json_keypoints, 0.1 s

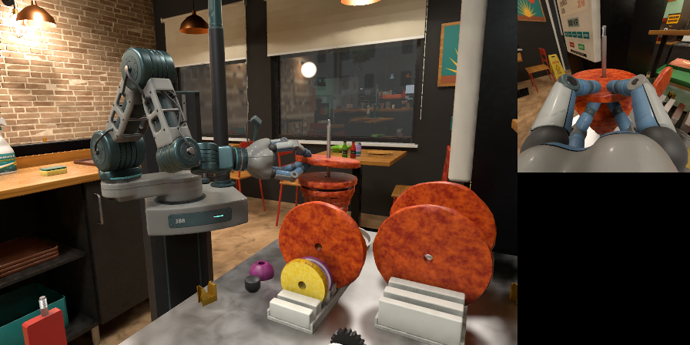R 300 303 243, 3 100 -7, 70 -7 -71, 20, tips 0 -20 156, 20 0 156, 0 19 157, -19 0 156. Base. Camera 1122 -96 382, -93 31 -19, 32 95 -3
{"arm": {"points": [296.1, 183.0, 251.4, 286.2, 304.1, 257.0, 314.1, 301.2, 229.1], "thumb": [0.0, -19.6, 155.6], "index": [19.8, 0.0, 156.4], "middle": [0.0, 18.9, 156.6], "ring": [-19.1, 0.0, 155.9]}, "base": [0.0, 0.0, 0.000]}

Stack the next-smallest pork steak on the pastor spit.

{"arm": {"points": [296.2, 182.8, 232.5, 291.2, 303.3, 233.8, 308.8, 301.7, 216.1], "thumb": [0.0, 7.3, 138.8], "index": [-21.5, 0.0, 123.7], "middle": [0.0, -23.2, 123.0], "ring": [20.9, 0.0, 125.2]}, "base": [0.1, 0.0, 0.000]}
